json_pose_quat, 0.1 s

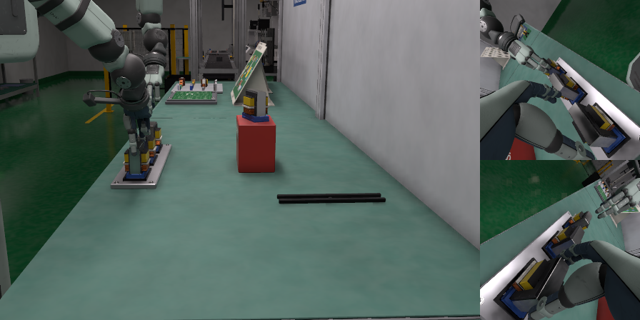R 373 142 81, 4 2 -100, -51 86 0, 69, tips 12 -4 105, 20 77 106, 5 77 105, -8 36 46. L 243 363 130, 2 1 -100, -49 87 0, 81, tips 13 10 104, 20 -88 105, 6 -89 105, -8 -34 55. Base. Camera 1084 -716 342, -45 86 -26, 89 46 1
{"right": {"position": [0.373, 0.142, 0.081], "rotation": [0.022, -0.266, 0.964, 0.005], "gripper": 0.069, "thumb": [0.012, -0.004, 0.105], "index": [0.020, 0.077, 0.106], "middle": [0.005, 0.077, 0.105], "ring": [-0.008, 0.036, 0.046]}, "left": {"position": [0.243, 0.363, 0.130], "rotation": [0.011, -0.253, 0.968, 0.004], "gripper": 0.081, "thumb": [0.013, 0.010, 0.104], "index": [0.020, -0.088, 0.105], "middle": [0.006, -0.089, 0.105], "ring": [-0.008, -0.034, 0.055]}, "base": [0.000, 0.000, 0.000]}

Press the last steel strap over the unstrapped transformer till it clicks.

{"right": {"position": [0.373, 0.140, 0.080], "rotation": [0.021, -0.266, 0.964, 0.004], "gripper": 0.070, "thumb": [0.013, -0.004, 0.105], "index": [0.020, 0.078, 0.105], "middle": [0.005, 0.078, 0.105], "ring": [-0.008, 0.036, 0.047]}, "left": {"position": [0.230, 0.375, 0.145], "rotation": [0.008, -0.252, 0.968, 0.003], "middle": [0.005, -0.089, 0.105]}}
